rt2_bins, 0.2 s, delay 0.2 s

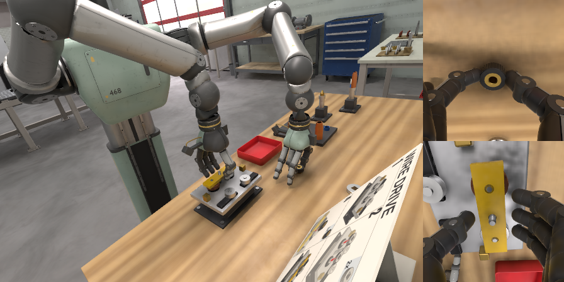R 422 86 100, 0 0 -100, -99 -16 0, 40, tips 0 -30 145, 23 28 146, 0 28 146, -23 28 146. L 515 336 23, 0 0 -100, 0 100 0, 22, tips 0 20 143, 23 -86 142, 0 -20 146, -23 -78 145. Base. Camera 897 -206 497, -76 46 -46, 58 79 -17

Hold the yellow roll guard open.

0 128 128 128 128 128 128 172 128 129 128 128 128 128 128 128 128 128 128 128 128 129 128 128 128 128 241 128 130 130 128 128 128 128 125 132 128 128 128 128 128 128
